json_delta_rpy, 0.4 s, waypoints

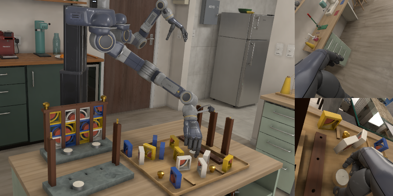R 546 -367 24, 1 1 -100, 21 -98 -1, 31, tips 15 15 124, 15 78 125, 6 44 74, -10 41 66, -22 39 60. L 430 384 444, 0 0 -100, -100 0 0, 96, tips 15 12 123, 21 -106 124, 4 -106 125, -13 -107 122, -28 -104 102. Base. Camera 402 -1561 604, -6 96 -28, 99 9 7

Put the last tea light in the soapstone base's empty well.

{"right": {"position": {"x": -0.7, "y": 0.7, "z": -0.8}, "grip": 0.20, "thumb": {"thumb_x": 0.1, "thumb_y": 8.2, "thumb_z": 0.0}, "index": {"index_x": 0.0, "index_y": -7.7, "index_z": 0.0}, "middle": {"middle_x": 0.0, "middle_y": 0.0, "middle_z": -0.8}, "ring": {"ring_x": -0.1, "ring_y": -0.4, "ring_z": 0.4}, "little": {"little_x": 0.4, "little_y": -0.1, "little_z": 0.0}}, "left": {"position": {"x": 0.1, "y": -0.4, "z": 0.2}, "rotation": {"roll": 0.3, "pitch": -0.1, "yaw": -0.1}}, "base": {"forward": 0.3, "left": -0.2, "turn_left": 0.0}}
